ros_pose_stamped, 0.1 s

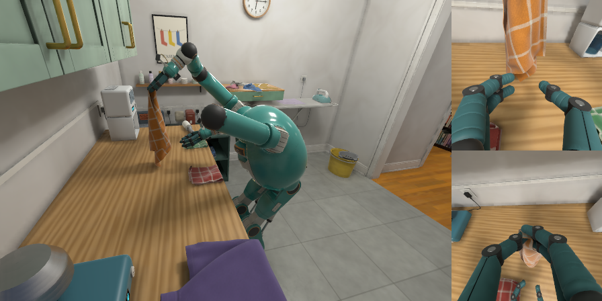R 583 -19 1267, 74 10 -66, 6 -99 -9, 0, tips 0 -5 146, 12 -1 146, -12 5 147. L 460 -3 1013, 91 -17 -38, -19 -98 0, 40, tips 0 29 146, 12 -28 147, -12 -28 146. Base. Camera 553 959 1433, -28 -85 -44, -95 30 3
right_pose: {position: {x: 0.5826, y: -0.0187, z: 1.2668}, orientation: {x: -0.912, y: -0.010, z: -0.407, w: 0.053}}
right_gripper: {position: 0.0000}
right_thumb: {thumb_x: 0.0000, thumb_y: -0.0047, thumb_z: 0.1457}
right_index: {index_x: 0.0115, index_y: -0.0009, index_z: 0.1459}
right_middle: {middle_x: -0.0115, middle_y: 0.0052, middle_z: 0.1466}
left_pose: {position: {x: 0.4602, y: -0.0026, z: 1.0132}, orientation: {x: 0.826, y: -0.078, z: 0.556, w: 0.052}}
left_gripper: {position: 0.0397}
left_thumb: {thumb_x: 0.0000, thumb_y: 0.0288, thumb_z: 0.1456}
left_index: {index_x: 0.0115, index_y: -0.0280, index_z: 0.1467}
left_middle: {middle_x: -0.0115, middle_y: -0.0280, middle_z: 0.1465}
base: {forward: 0.0000, left: 0.0000, turn_left: 0.000}

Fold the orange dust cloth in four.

right_pose: {position: {x: 0.5825, y: -0.0187, z: 1.2668}, orientation: {x: -0.912, y: -0.010, z: -0.408, w: 0.053}}
right_gripper: {position: 0.0004}
right_thumb: {thumb_x: 0.0000, thumb_y: 0.0153, thumb_z: 0.1344}
right_index: {index_x: 0.0115, index_y: -0.0141, index_z: 0.1386}
right_middle: {middle_x: -0.0115, middle_y: -0.0094, middle_z: 0.1391}
left_gripper: {position: 0.0399}
left_thumb: {thumb_x: 0.0000, thumb_y: 0.0294, thumb_z: 0.1454}
left_index: {index_x: 0.0115, index_y: -0.0284, index_z: 0.1469}
left_middle: {middle_x: -0.0115, middle_y: -0.0281, middle_z: 0.1464}
base: {forward: -0.0001, left: -0.0002, turn_left: 0.000}
